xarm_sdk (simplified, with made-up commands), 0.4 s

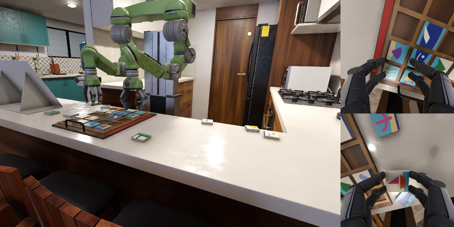R 407 -140 1012, 0 0 -100, -27 -96 0, 47, tips 18 -31 146, 18 32 146, -18 32 147, -18 -31 146. L 397 129 1015, -1 3 -100, 29 -96 -3, 53, tips 18 34 146, 18 -35 146, -18 -34 146, -18 34 147. Base. Camera 1120 675 1225, -87 -42 -26, -44 90 2
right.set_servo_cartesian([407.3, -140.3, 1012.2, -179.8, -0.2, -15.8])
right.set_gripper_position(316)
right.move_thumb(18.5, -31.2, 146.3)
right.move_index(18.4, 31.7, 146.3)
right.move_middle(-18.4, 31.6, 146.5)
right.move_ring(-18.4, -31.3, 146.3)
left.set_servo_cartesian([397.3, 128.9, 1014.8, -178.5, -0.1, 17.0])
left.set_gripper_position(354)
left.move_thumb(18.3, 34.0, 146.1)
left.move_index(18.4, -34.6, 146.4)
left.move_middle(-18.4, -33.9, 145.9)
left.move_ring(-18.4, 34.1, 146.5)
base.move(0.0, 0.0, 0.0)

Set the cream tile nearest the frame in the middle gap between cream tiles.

right.set_servo_cartesian([423.6, -109.4, 1010.9, -180.1, 0.1, -46.4])
right.set_gripper_position(215)
right.move_thumb(18.5, -20.2, 143.8)
right.move_index(18.4, 15.4, 142.6)
right.move_middle(-18.4, 15.2, 142.7)
right.move_ring(-18.4, -14.8, 142.4)
left.set_servo_cartesian([446.3, 237.4, 1011.9, -180.0, 0.2, 50.5])
left.set_gripper_position(353)
left.move_thumb(18.3, 34.2, 146.1)
left.move_middle(-18.4, -34.0, 145.9)
base.move(0.0, 0.1, 0.0)
